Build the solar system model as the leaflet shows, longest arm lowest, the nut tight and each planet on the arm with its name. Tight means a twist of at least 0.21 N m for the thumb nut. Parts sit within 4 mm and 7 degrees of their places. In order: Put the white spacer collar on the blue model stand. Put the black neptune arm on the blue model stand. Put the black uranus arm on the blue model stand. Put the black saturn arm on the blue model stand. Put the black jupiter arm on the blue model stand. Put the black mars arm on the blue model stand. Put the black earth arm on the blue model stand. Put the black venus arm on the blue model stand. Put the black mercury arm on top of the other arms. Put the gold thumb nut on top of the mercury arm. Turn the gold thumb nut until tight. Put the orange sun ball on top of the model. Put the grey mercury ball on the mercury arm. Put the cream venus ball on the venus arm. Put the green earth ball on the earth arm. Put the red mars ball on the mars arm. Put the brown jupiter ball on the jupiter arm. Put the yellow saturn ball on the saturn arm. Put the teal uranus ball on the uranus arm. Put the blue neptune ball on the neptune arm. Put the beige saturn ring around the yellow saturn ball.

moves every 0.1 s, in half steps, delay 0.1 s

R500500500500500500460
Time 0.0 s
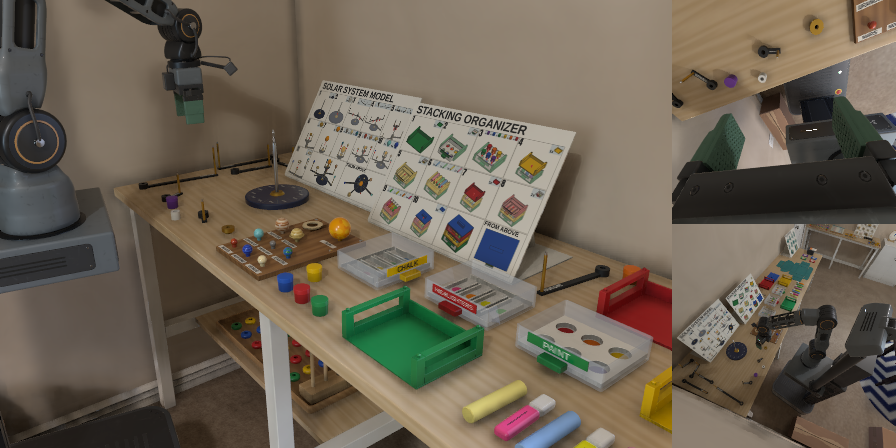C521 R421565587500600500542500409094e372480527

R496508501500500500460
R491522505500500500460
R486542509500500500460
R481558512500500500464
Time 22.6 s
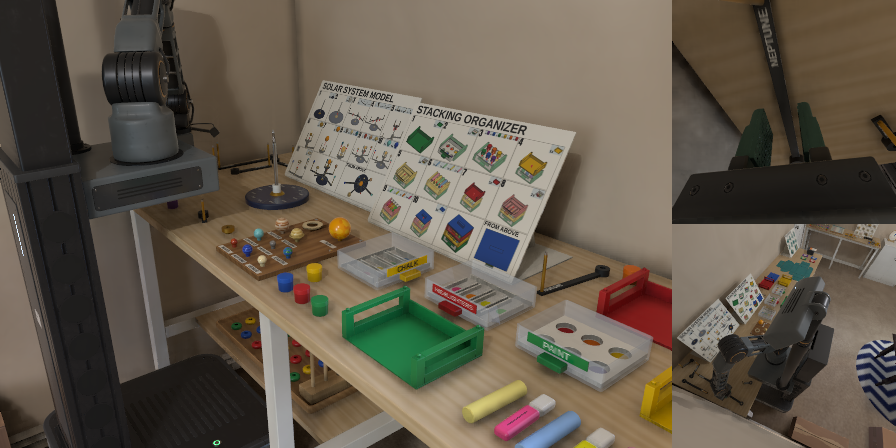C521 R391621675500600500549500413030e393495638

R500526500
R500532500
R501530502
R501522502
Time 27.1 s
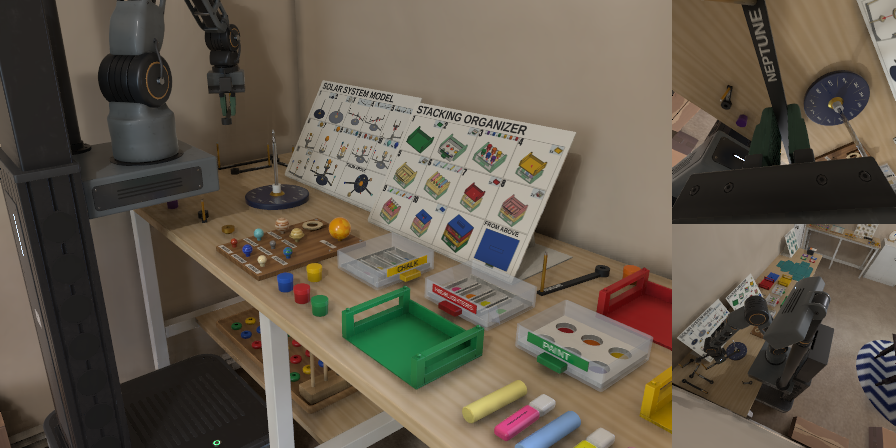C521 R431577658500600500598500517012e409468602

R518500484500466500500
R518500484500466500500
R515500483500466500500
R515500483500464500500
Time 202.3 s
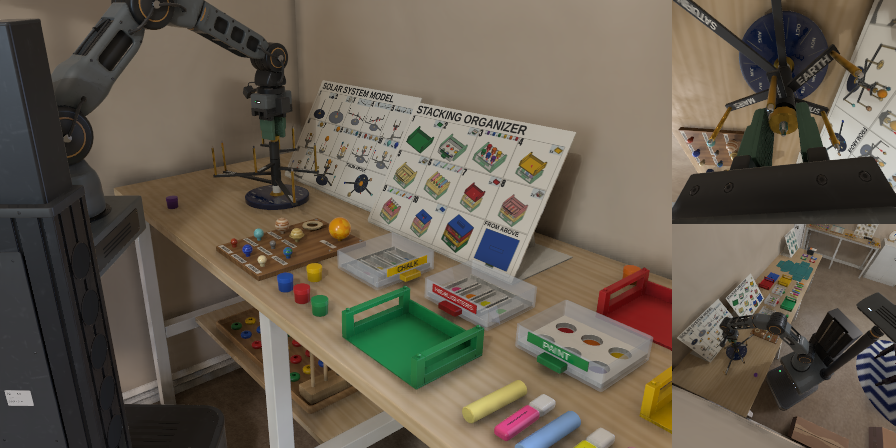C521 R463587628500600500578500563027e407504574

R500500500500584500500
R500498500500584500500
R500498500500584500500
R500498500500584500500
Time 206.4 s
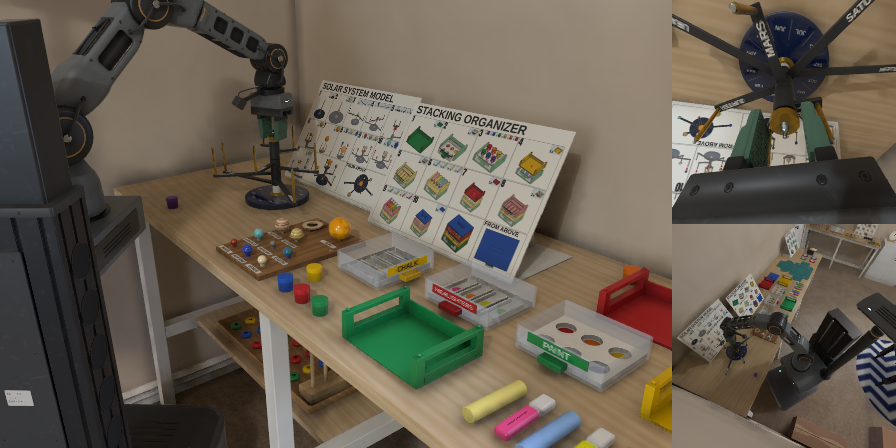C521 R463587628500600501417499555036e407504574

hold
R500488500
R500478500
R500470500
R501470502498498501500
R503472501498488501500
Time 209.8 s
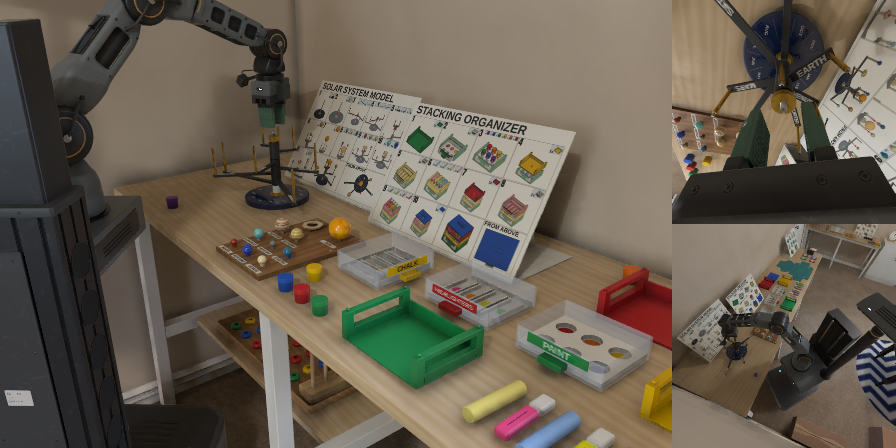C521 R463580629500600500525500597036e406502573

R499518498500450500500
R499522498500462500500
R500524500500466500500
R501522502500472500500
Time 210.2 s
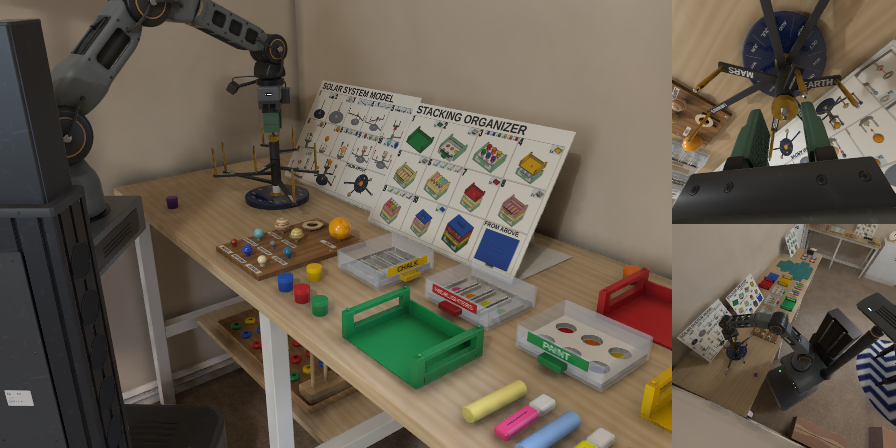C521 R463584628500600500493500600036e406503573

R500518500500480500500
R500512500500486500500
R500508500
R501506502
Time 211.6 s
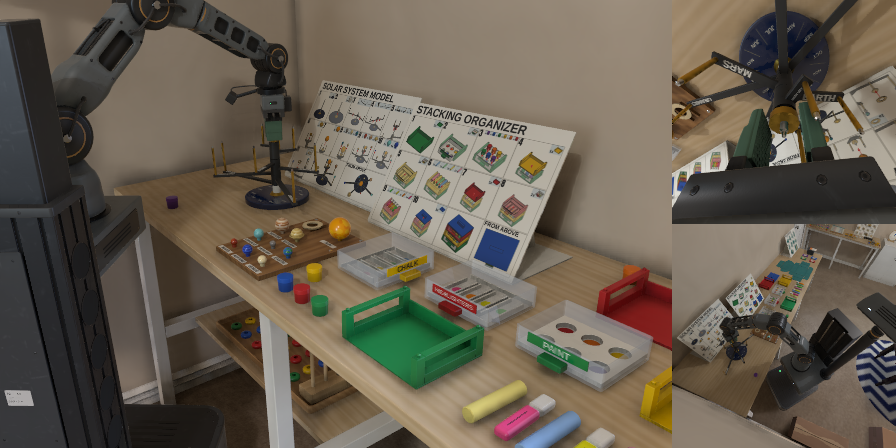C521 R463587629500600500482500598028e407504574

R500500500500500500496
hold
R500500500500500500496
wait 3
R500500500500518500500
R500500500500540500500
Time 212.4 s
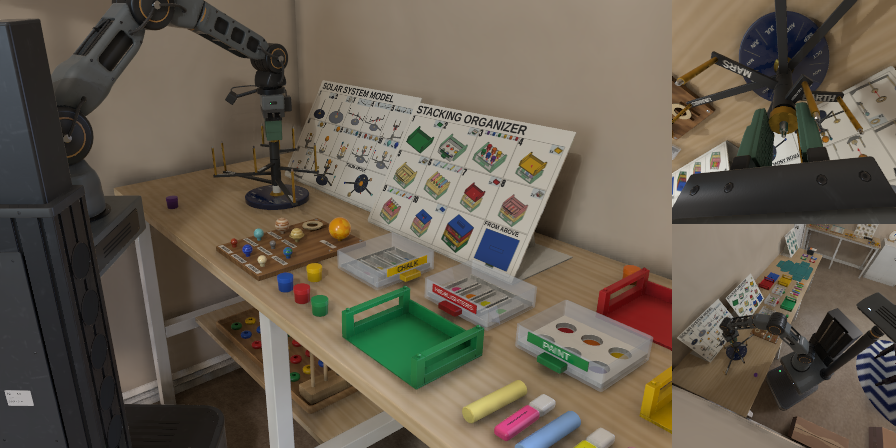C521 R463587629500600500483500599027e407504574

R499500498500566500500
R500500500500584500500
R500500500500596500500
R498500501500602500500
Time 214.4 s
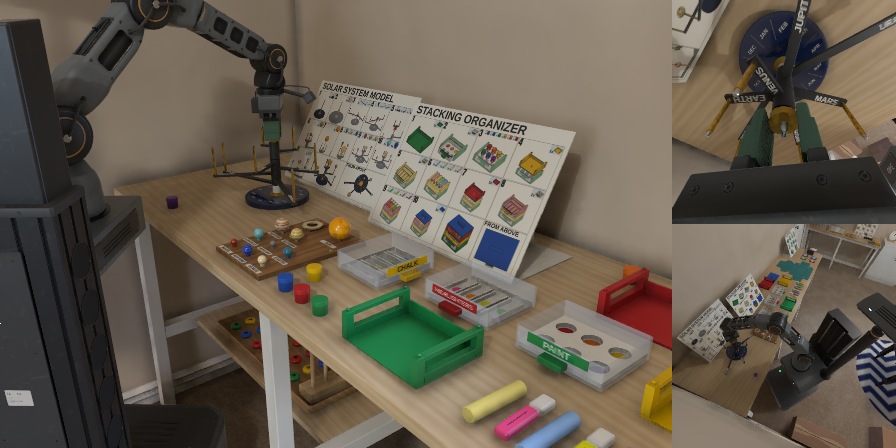C521 R463588629500600500476500403027e407504574

R502502499500562500500
R501502497500544500500
R501502497500524500500
hold
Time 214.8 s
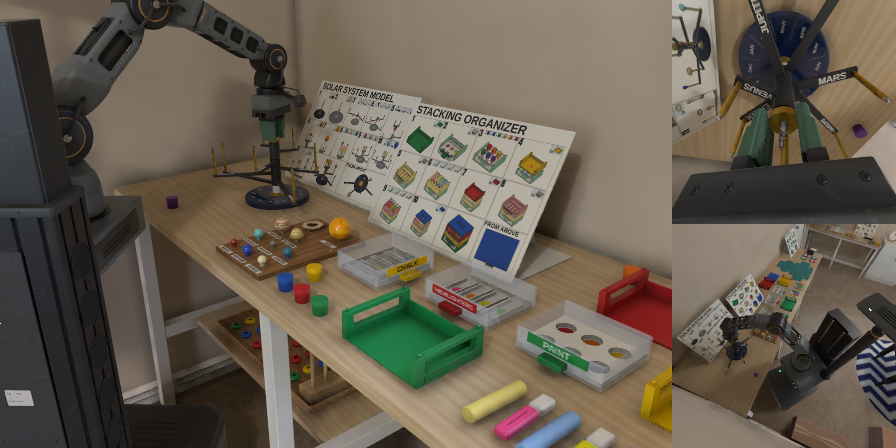C521 R463588629500600500446500416027e407504574

hold
R501502497500516500500
R501502497500536500500
R501502497500558500500
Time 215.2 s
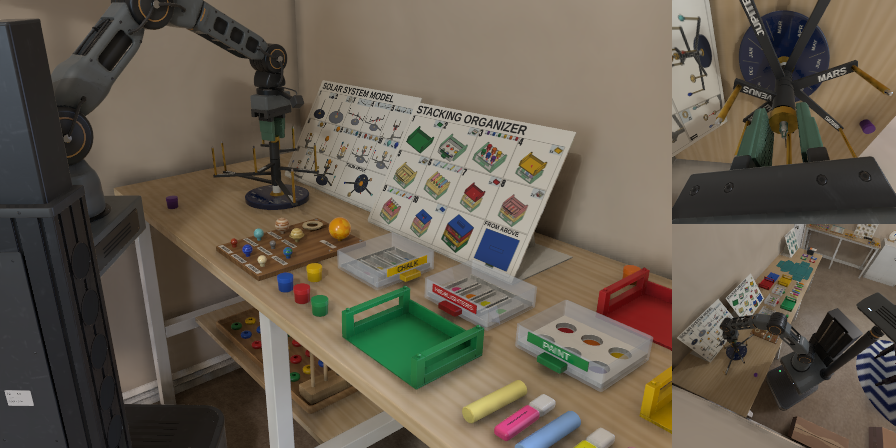C521 R463588629500600500438500422027e407504574

R501502497500572500500
R501502497498574501500
R501502497498568501500
R501502497500556500500
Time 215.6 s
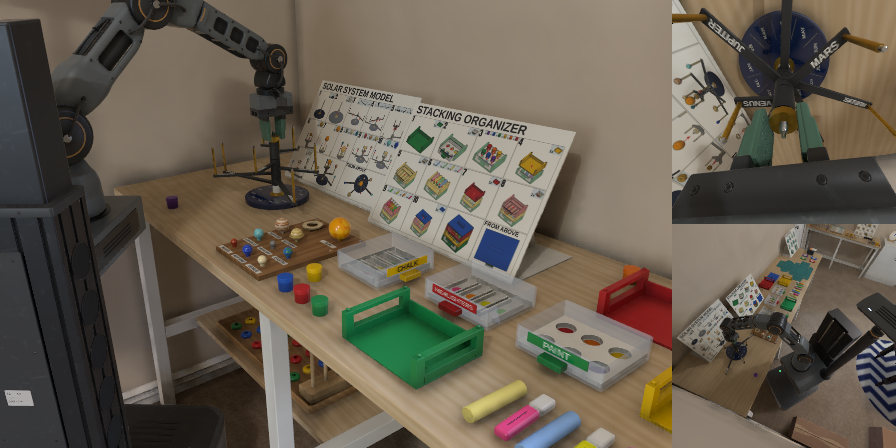C521 R463588629500600500408500460027e407504574

R501502496500540500500
R501502496500522500500
hold
hold
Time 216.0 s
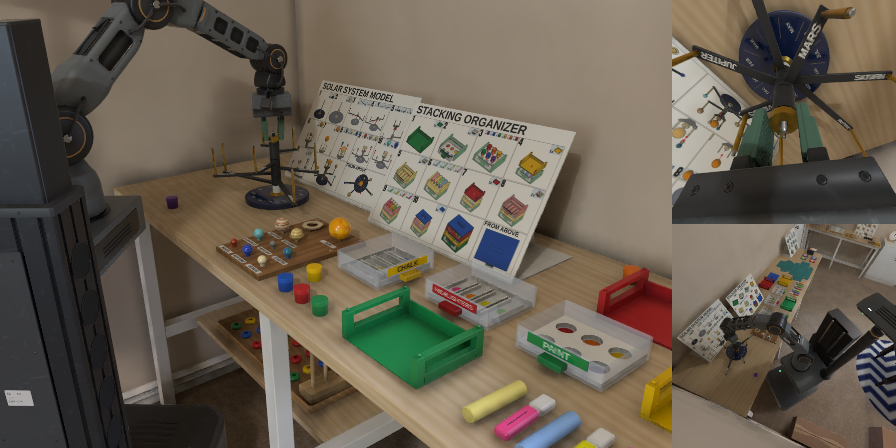C521 R463588629500600500401500484027e407504574

R501502496498500501514
R501502496498500501509
hold
hold
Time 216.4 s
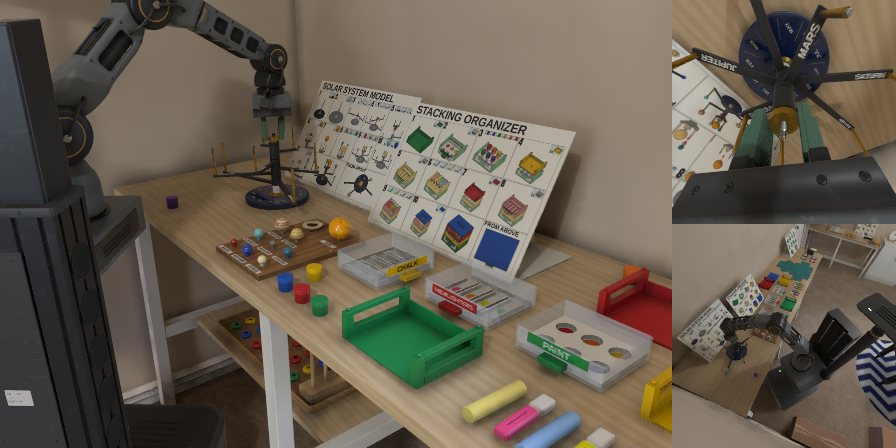C521 R463588628500600500401500484036e407504574

R500500500500494500500
R501500502500472500500
R500500500500446500500
R500500500500422500500
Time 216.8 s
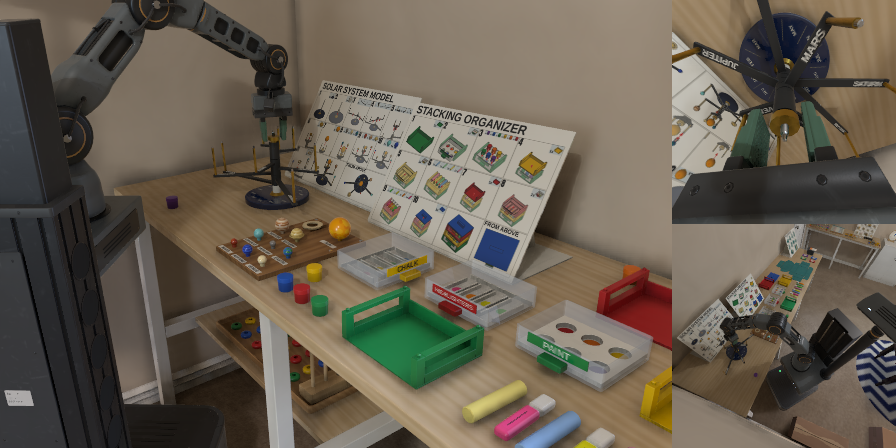C521 R463588628500600500406500466036e407504574

R500500500500404500500
R500498500500398500500
R500500500500396500500
R500500500500396500500
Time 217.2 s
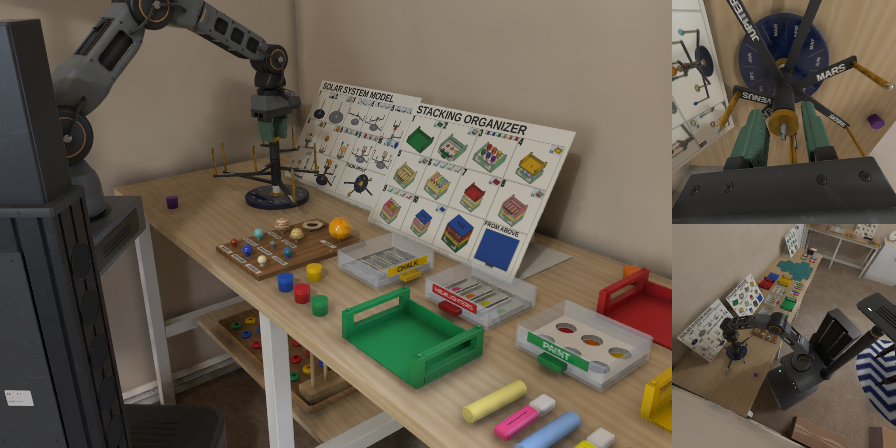C521 R463588628500600500460500408036e407504574

R501500502500400500500
R500500500500414500500
R500500500500434500500
R500500500500464500500
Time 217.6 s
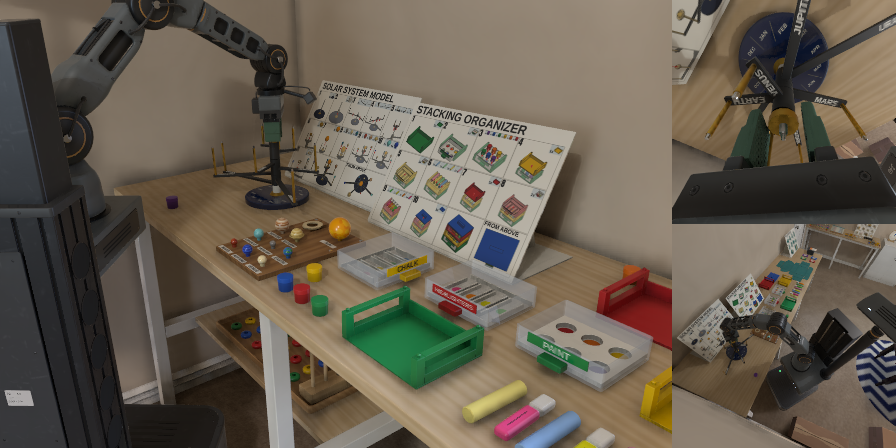C521 R463588629500600500511500401036e407504574

hold
hold
R500500500500500500496
hold
hold
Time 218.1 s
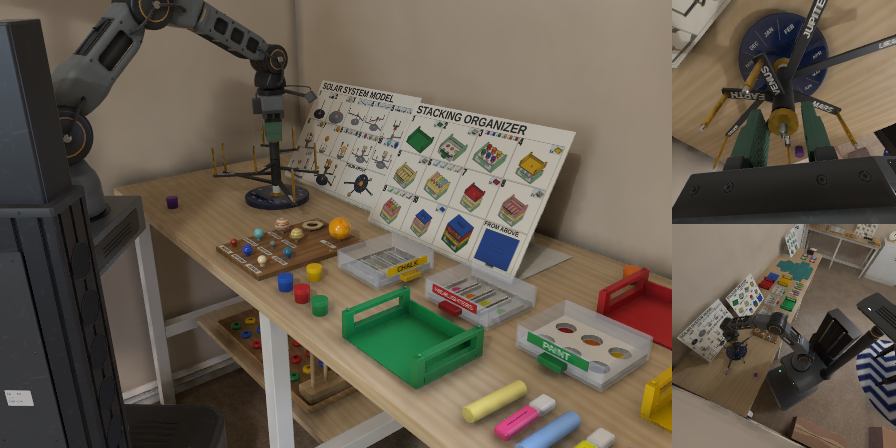C521 R463588629500600500516500401035e407504574

R500500500500500500496
R500500500500500500496
R500500500500500500496
R499500498500500500496
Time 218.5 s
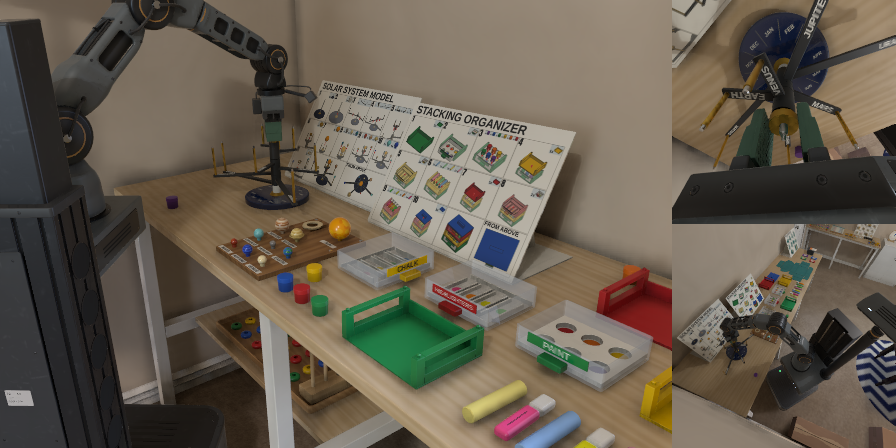C521 R463588629500600500517500401027e407504574

R499500498
R499500498500504500496
R499500498500522500500
R499500498500544500500
R499500498500564500500
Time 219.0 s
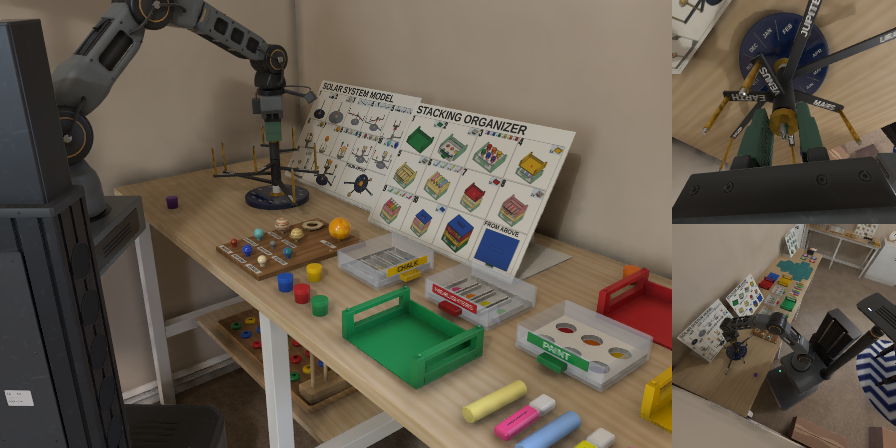C521 R463588629500600500501500400027e407504574

R499500498501580502500
R499500498501588502500
R499500498500590500500
R499500498500590500500
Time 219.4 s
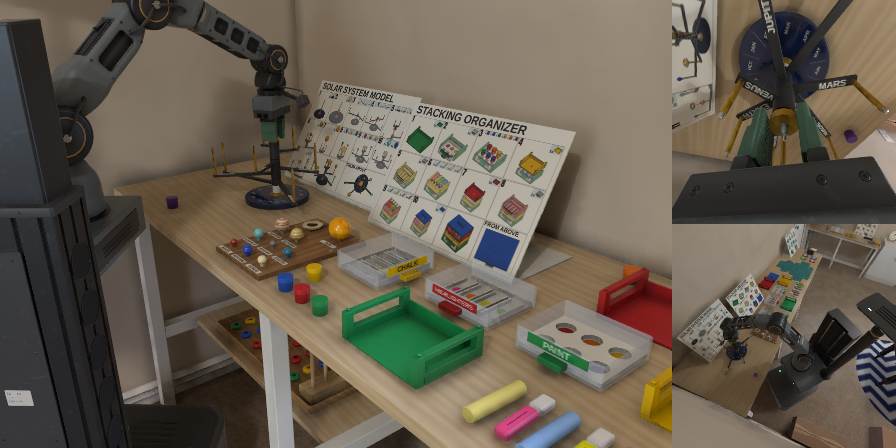C521 R463588629500600500445500416027e407504574

R499500498500588500500
R499500498498584501500
R500500500500578500500
R500500500500564500500
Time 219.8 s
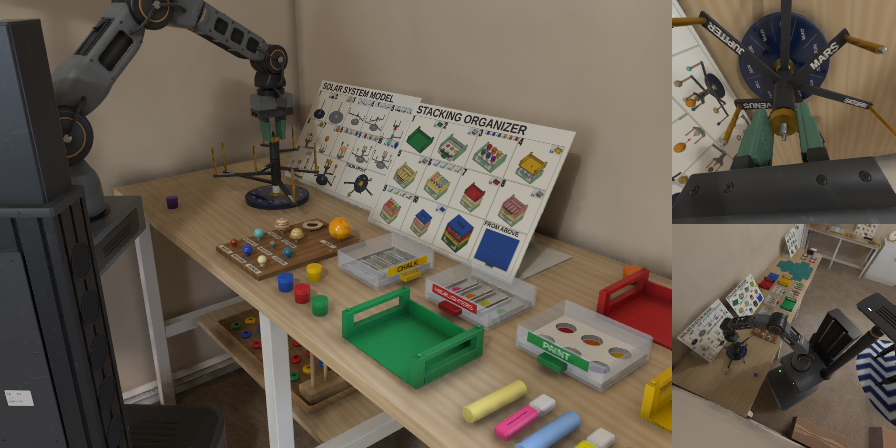C521 R463588629500600500405500468027e407504574

R500498500500546500500
R500498500500526500500
hold
hold
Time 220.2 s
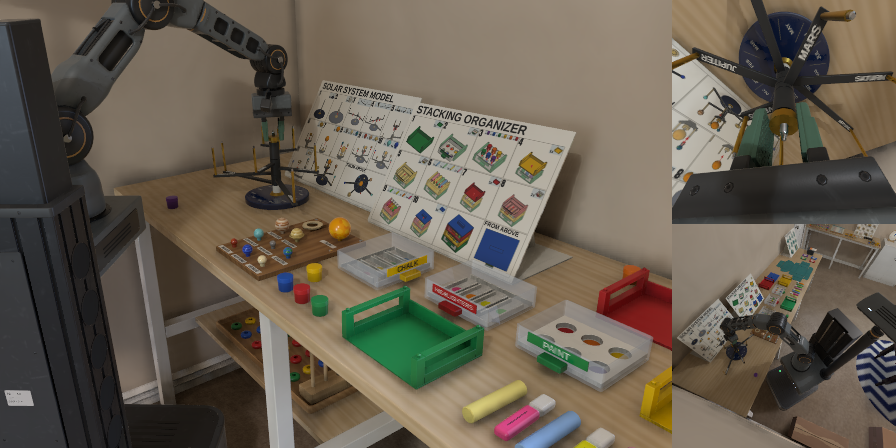C521 R463588628500600500401500484027e407504574

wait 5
R500496500500500500515
R500496500500500500509
hold
hold
hold
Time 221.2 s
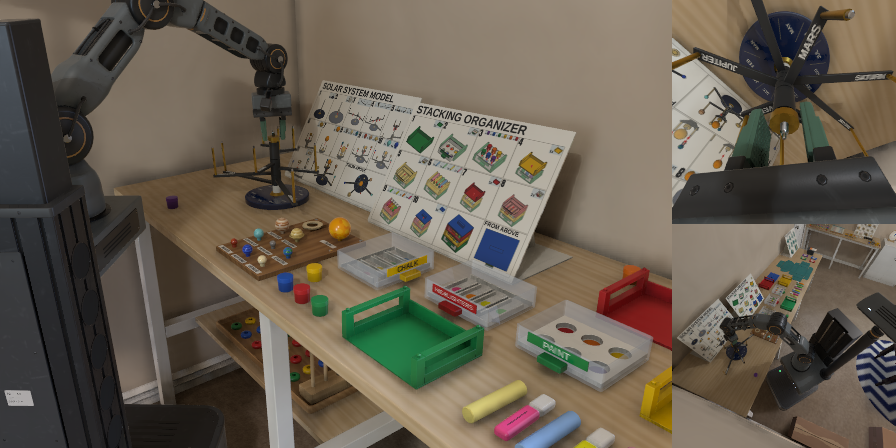C521 R463587629500600500401500484036e407504574

R500502500
R500502500500486500500
R500500500500460500500
R500500500500434500500
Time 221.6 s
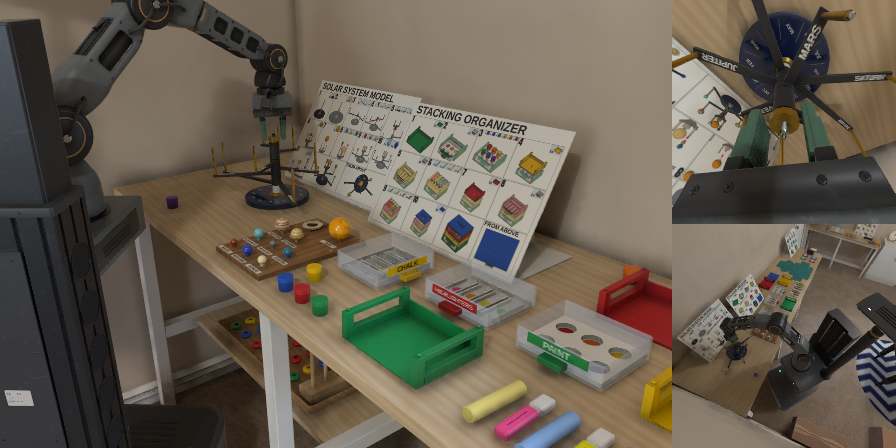C521 R463588629500600500403500477036e407504574

R500500500500412500500
R500500500500400500500
R499500498500396500500
R499500498500394500500
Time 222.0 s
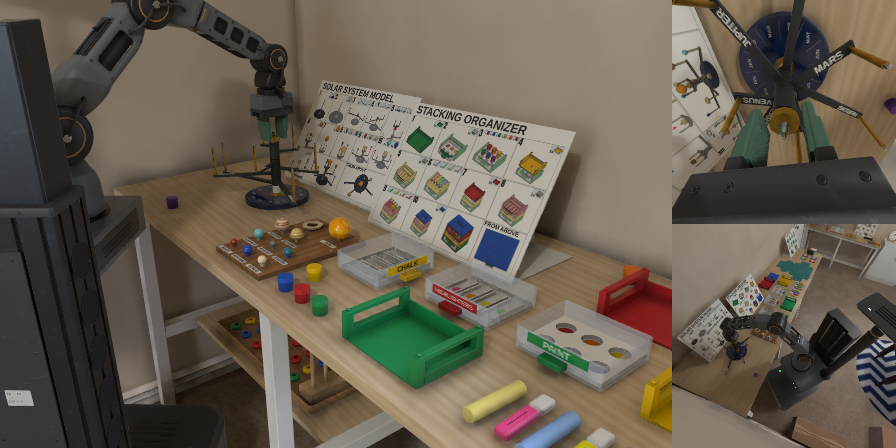C521 R463588629500600500436500423036e407504574

R502500499500396500500
R503500501500406500500
R500500500500424500500
R498500501500450500500
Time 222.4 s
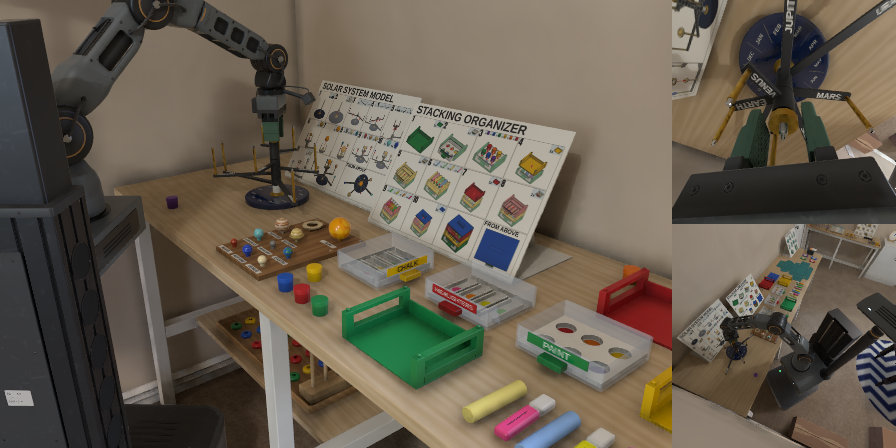C521 R463588629500600500500500400036e407504574

R500500500500476500500
hold
R500500500
hold
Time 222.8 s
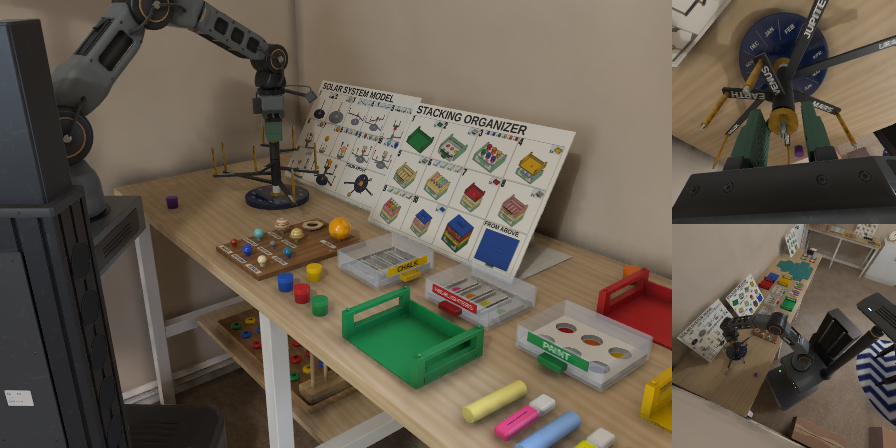C521 R463588629500600500517500401036e407504574

hold
hold
hold
R500502500
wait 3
R500500500500500500496
hold
hold
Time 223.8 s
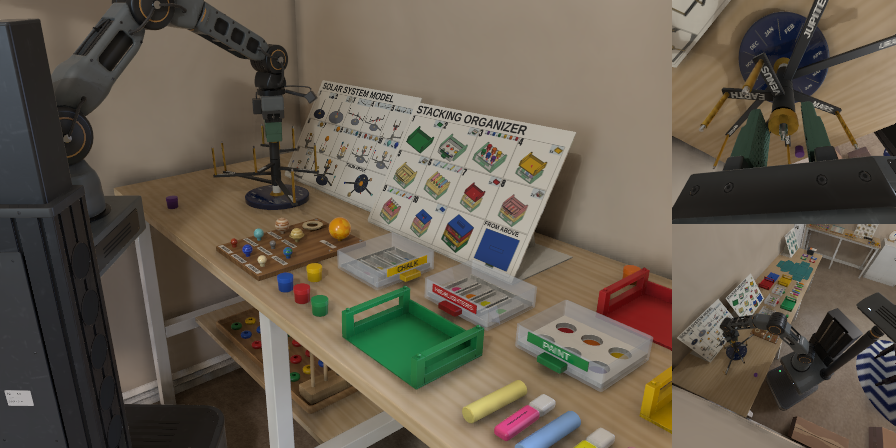C521 R463588629500600500516500401036e407504574

hold
R500500500500500500496
hold
R500498500500500500496
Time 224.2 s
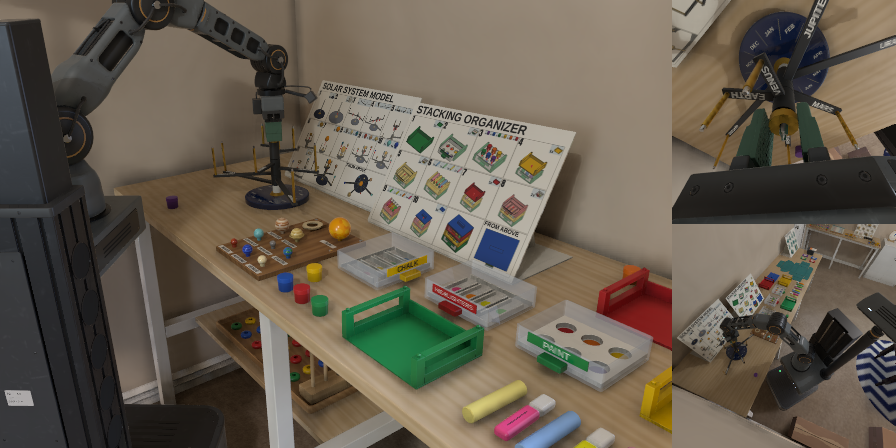C521 R463588629500600500517500401027e407504574

hold
R499498498500500500496
hold
R499500498500512500500
R499500498500532500500
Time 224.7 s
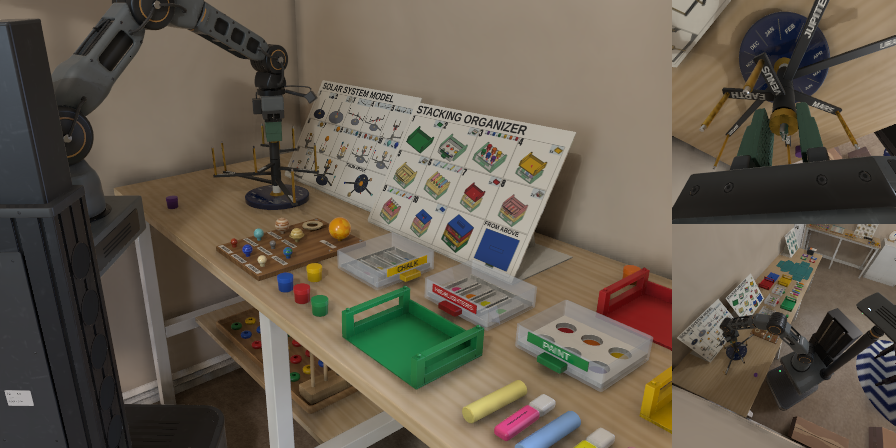C521 R463588629500600500514500401027e407504574

R499500498498554501500
R500500500498574501500
R500500500500586500500
R500500500500588500500
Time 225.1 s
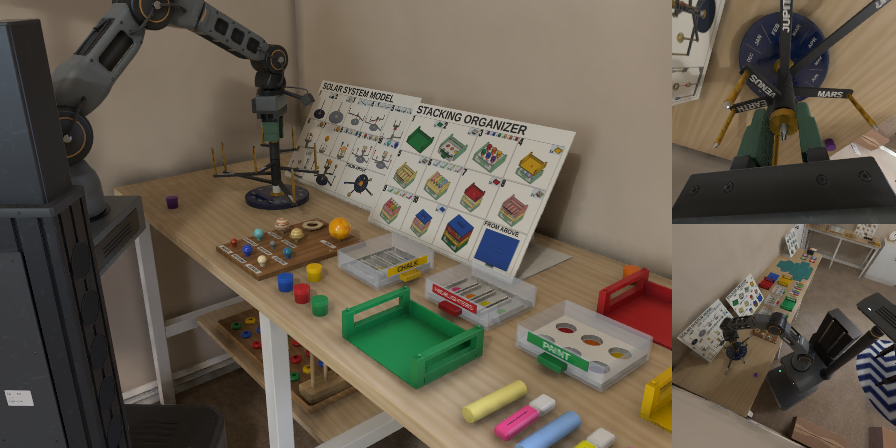C521 R463588629500600500459500409027e407504574

R500500500500588500500
R500500500500588500500
R500498500500586500500
R500498500500584500500
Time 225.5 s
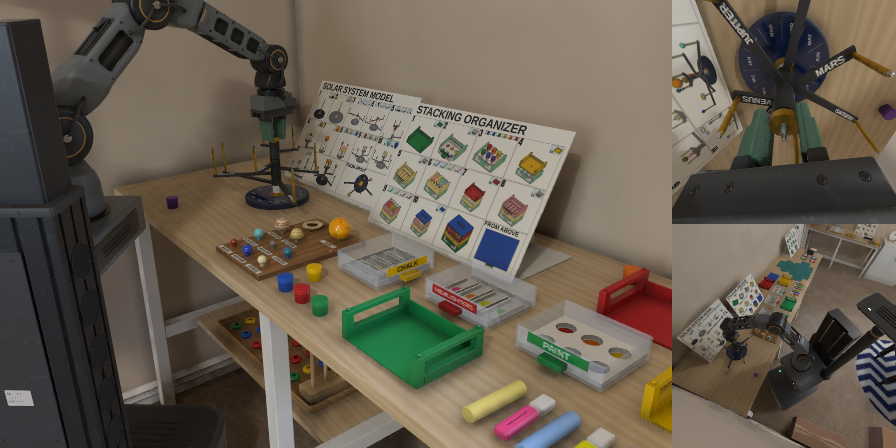C521 R463588629500600500413500451027e407504574

R500498500500572500500
R500498500500554500500
R500498500500534500500
R500498500500516500500
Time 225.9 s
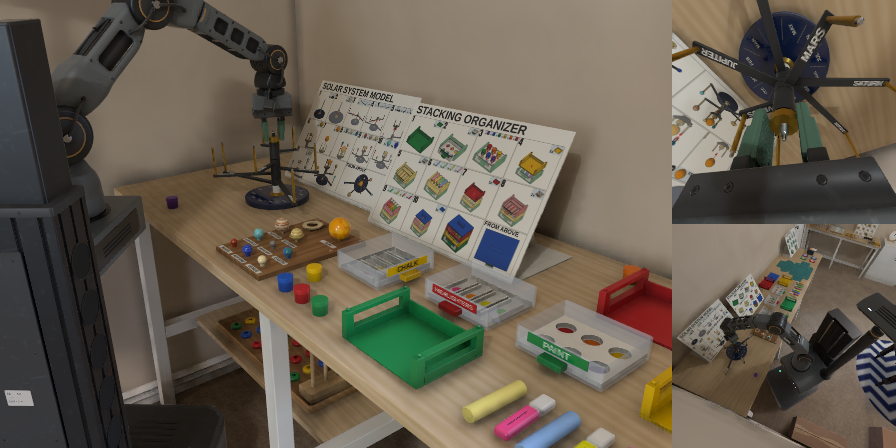C521 R463588628500600500402500481027e407504574

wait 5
R500496500
hold
hold
R500496500500500500514
R500496500500500500509
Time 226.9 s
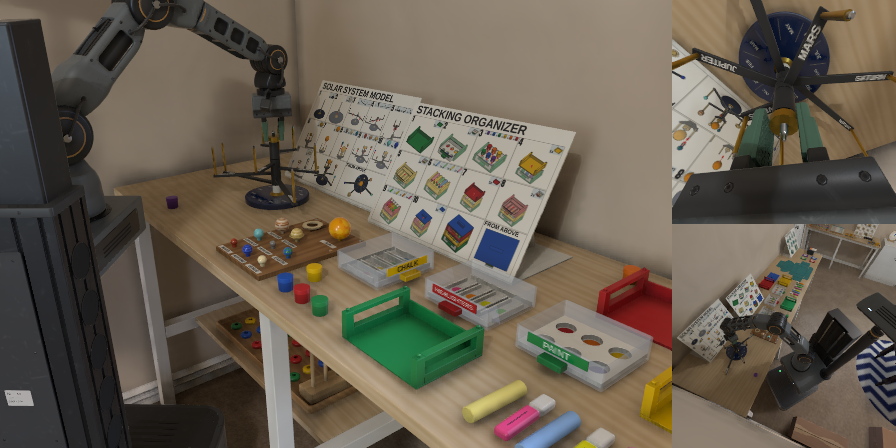C521 R463588628500600500401500484027e407504574

hold
hold
R500502500498486501500
R499502498498460501500
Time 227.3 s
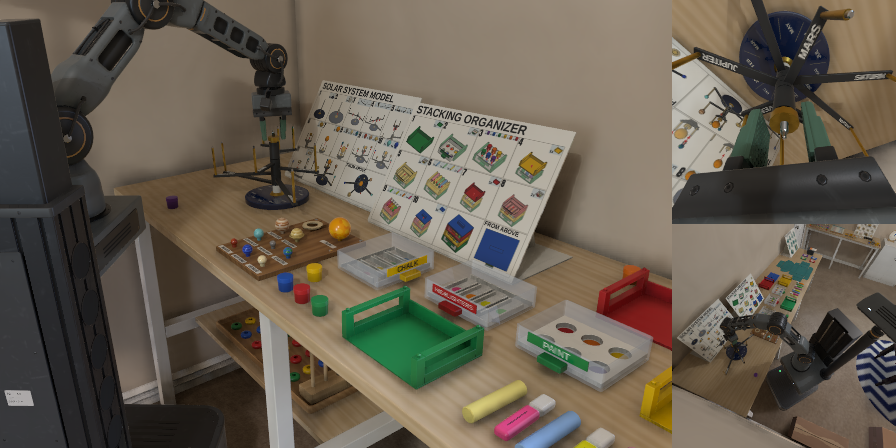C521 R463588629500600500403500477036e407504574

R499502498500432500500
R500500500500412500500
R502500499500400500500
R501500502500396500500
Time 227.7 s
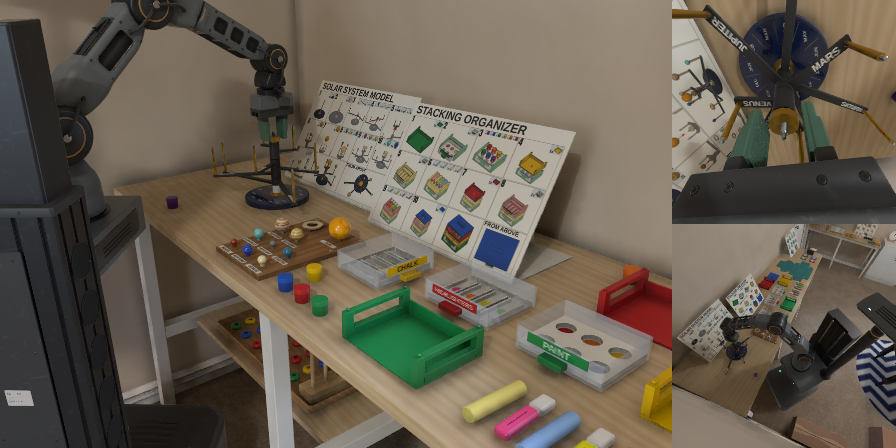C521 R463588629500600500429500429036e407504574

R500500500500396500500
R498498501500396500500
R500500500500406500500
R500500500500424500500
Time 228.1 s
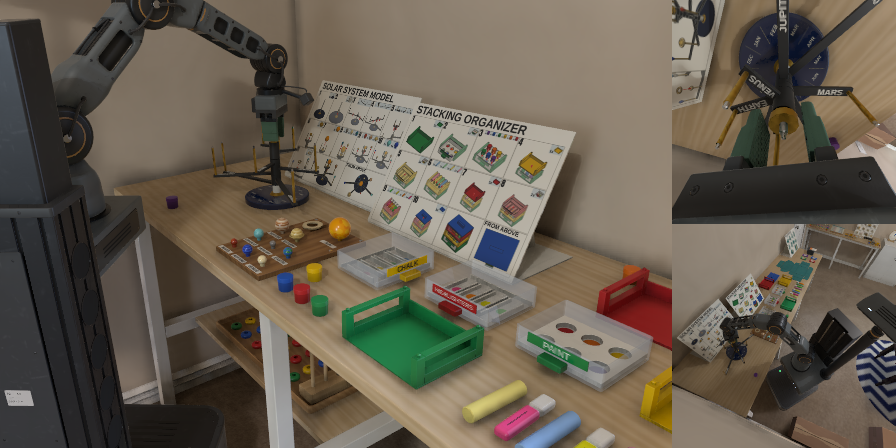C521 R463588629500600500494500400036e407504574

R500500500500450500500
R500498500500476500500
hold
hold
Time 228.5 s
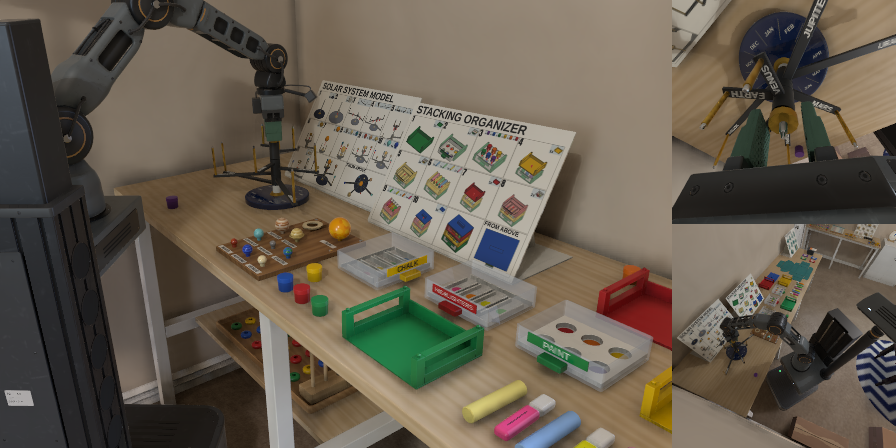C521 R463588629500600500517500401036e407504574

hold
hold
hold
R500502500
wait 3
R500500500500500500496
hold
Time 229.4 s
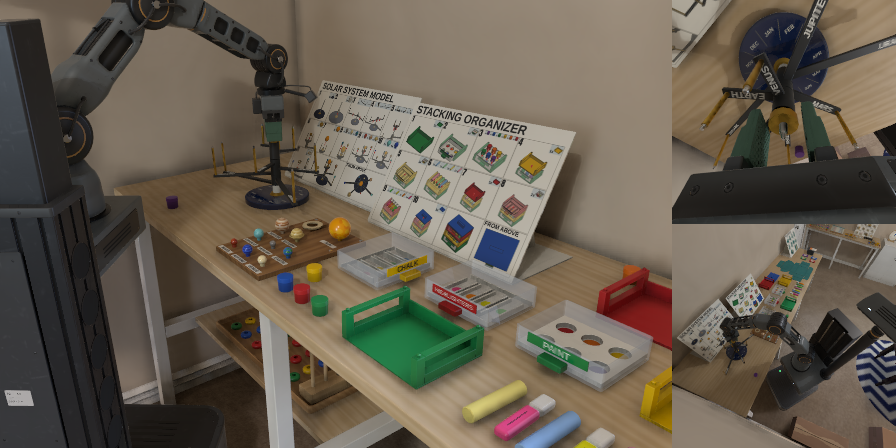C521 R463588629500600500516500401036e407504574

hold
R500500500500500500496
hold
R499500498500500500496
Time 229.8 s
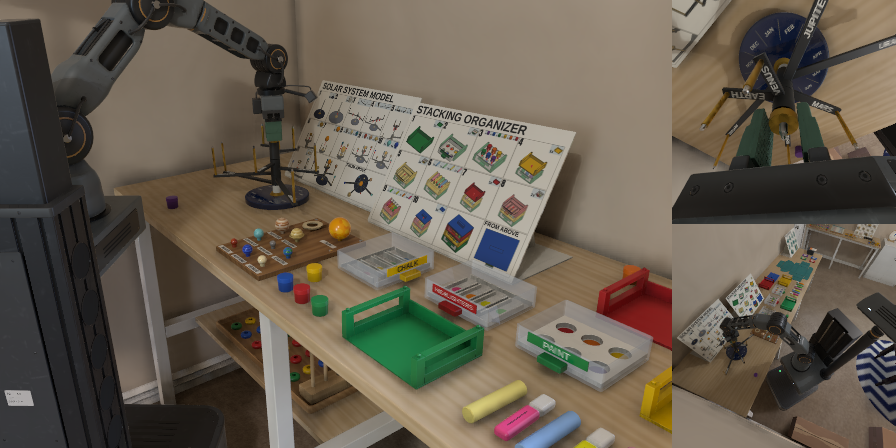C521 R463588629500600500517500401028e407504574

hold
R499500498498500501496
R499500498498512501500
R499500498500532500500
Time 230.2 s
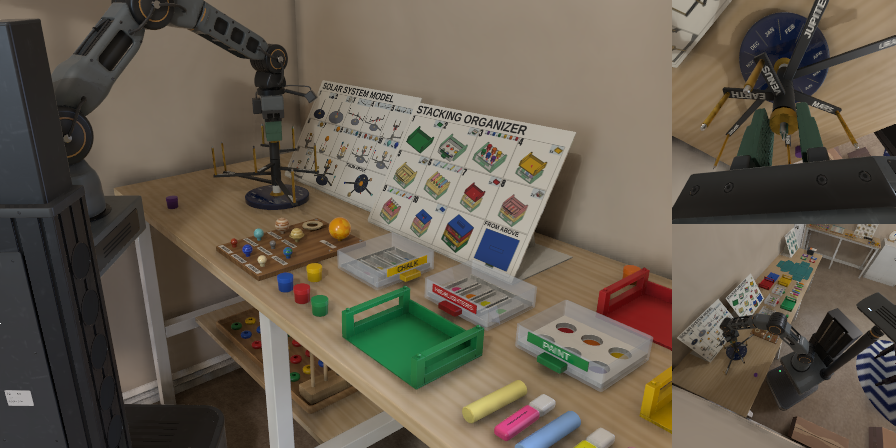C521 R463588629500600500514500401027e407504574

R499500498500554500500
R499500498500572500500
R499500498500584500500
R499500498500590500500
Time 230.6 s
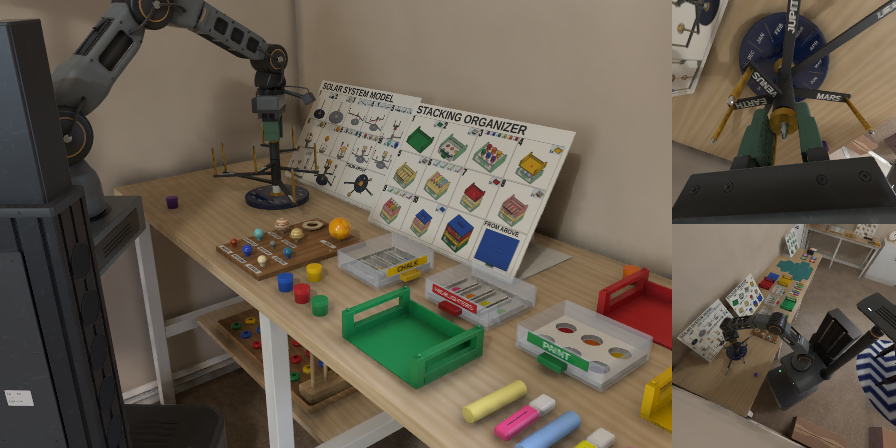C521 R463588629500600500467500406027e407504574

R500500500500590500500
R500500500500590500500
R500500500500586500500
R500500500501584502500
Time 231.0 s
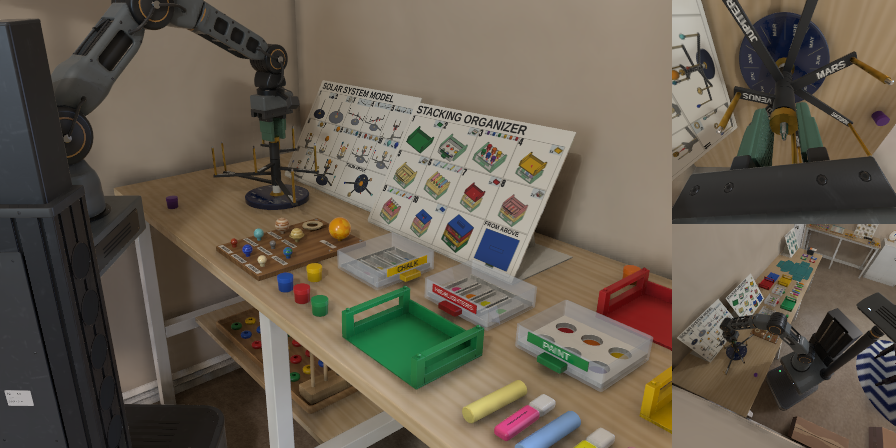C521 R463588629500600500422500438027e407504574

R500500500501572502500
R500500500500556500500
R500500500500534500500
R500500500500516500500
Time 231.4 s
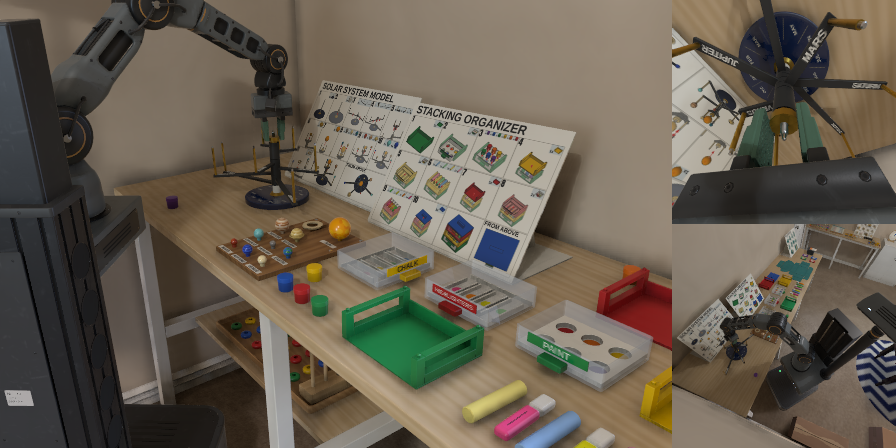C521 R463588628500600500402500480027e407504574

hold
hold
R500500500500500500514
R500500500500500500509
hold
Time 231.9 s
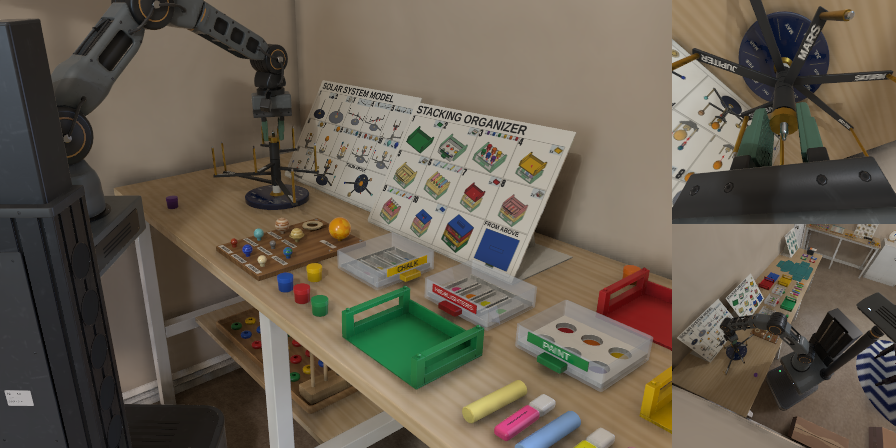C521 R463588628500600500401500484027e407504574

hold
R500500500500494500500
R500500500500472500500
R502500499500446500500
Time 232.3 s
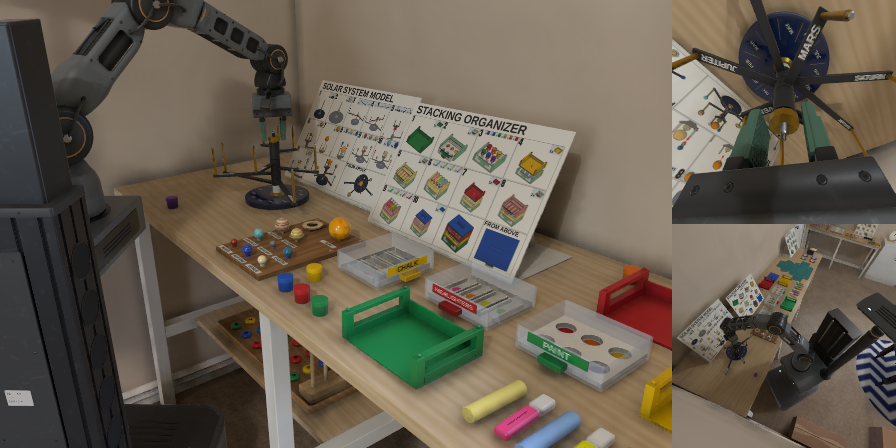C521 R463588628500600500402500480036e407504574

R500500500500422500500
R500500500500406500500
R500500500500398500500
R500500500500396500500
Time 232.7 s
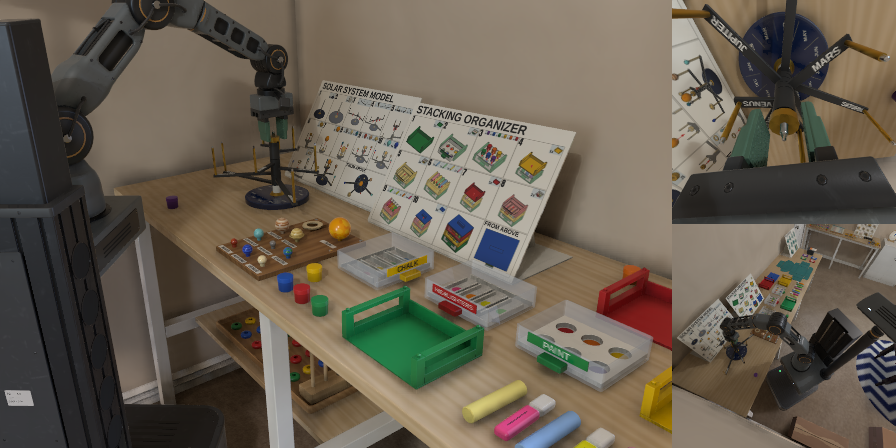C521 R463588629500600500429500430036e407504574

R500500500500396500500
R500500500500398500500
R500498500500414500500
R500500500500436500500
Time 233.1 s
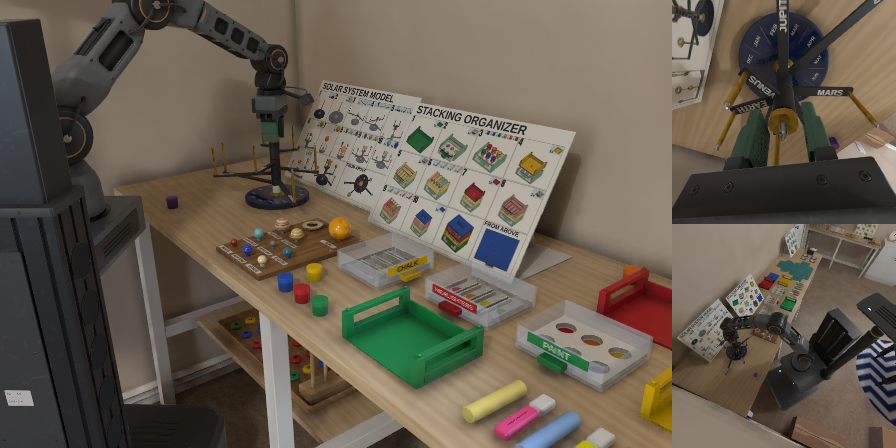C521 R463588629500600500494500400036e407504574

R500500500500464500500
hold
hold
hold
